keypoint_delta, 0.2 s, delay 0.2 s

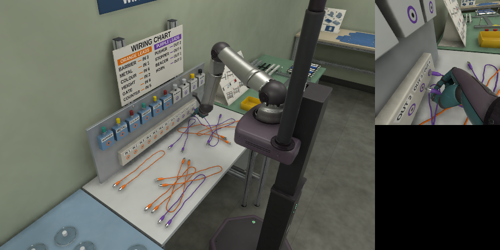R 37 985 1505, -60 75 28, 56 14 81, 2, tips 17 36 124, 16 60 126, 7 45 63, -10 43 55, -22 42 51. Base. Camera 1055, 0 58 82, 100 0 0

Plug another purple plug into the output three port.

R494499505502500503497499496t500513495i502487496m500500500r500500500l500500500 B500500500
